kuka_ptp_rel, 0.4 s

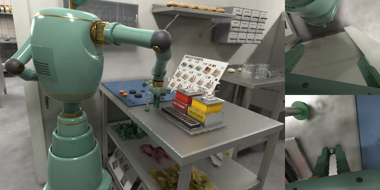R joints 89 97 -124 122 84 -65 80, 250 -455 853, 0 0 -100, 50 86 0, 14. L joints -50 -6 7 125 25 -81 45, 70 262 711, 1 2 -100, -53 85 1, 110. Torso joints 369. Base. Camera -723 -926 1271, 82 48 -32, 52 -85 5

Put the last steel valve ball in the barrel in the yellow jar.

R: PTP_REL {A1 0.98, A2 5.69, A3 5.51, A4 2.86, A5 5.95, A6 -7.16, A7 -2.32}
R: GRIP(0.0)
L: PTP_REL {A1 -0.06, A2 0.00, A3 -0.01, A4 0.01, A5 -0.03, A6 0.08, A7 -0.02}
